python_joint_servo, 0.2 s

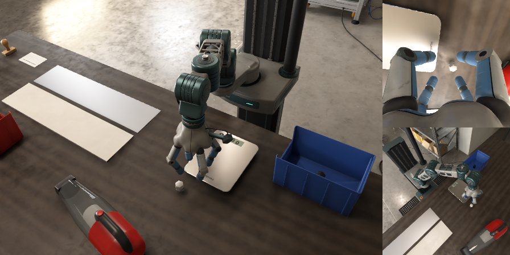R joints 5 -30 36 51 18 86 42, 687 171 105, 12 3 -99, 82 -57 8, 66, tips 0 -42 157, 42 0 158, 0 42 157, -42 0 157. Torso joints 590. Camera 1167 551 883, -55 -44 -71, -57 82 -6
arm.servo_j([0.087, -0.527, 0.628, 0.886, 0.307, 1.498, 0.739])
arm.gripper.move(0.066)
arm.move_thumb(0.000, -0.042, 0.157)
arm.move_index(0.042, 0.000, 0.158)
arm.move_middle(0.000, 0.042, 0.157)
arm.move_ring(-0.042, 0.000, 0.157)
torso.move(0.590)

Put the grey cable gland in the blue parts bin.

arm.servo_j([0.147, -0.537, 0.720, 0.785, 0.334, 1.511, 0.644])
arm.move_index(0.043, 0.000, 0.158)
arm.move_ring(-0.043, 0.000, 0.157)
